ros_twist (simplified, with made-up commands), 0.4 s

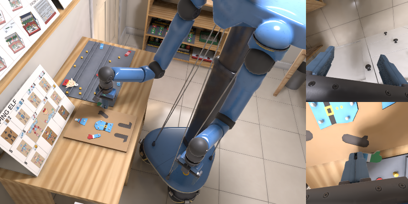R 521 -227 60, 0 -1 -100, 64 -77 1, 4. L 408 303 53, 3 1 -100, -26 97 0, 94. Base. Camera 964 578 1120, -47 -49 -74, -80 58 13

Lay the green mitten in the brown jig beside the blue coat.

right_twist: {linear: {x: 0.032, y: 0.078, z: -0.046}, angular: {x: 0.01, y: 0.02, z: -0.34}}
right_gripper: {position: 0.000}
left_twist: {linear: {x: 0.000, y: 0.000, z: 0.000}, angular: {x: 0.00, y: 0.00, z: 0.00}}
left_gripper: {position: 0.094}
cmd_vel: {linear: {x: 0.000, y: 0.000}, angular: {z: 0.000}}
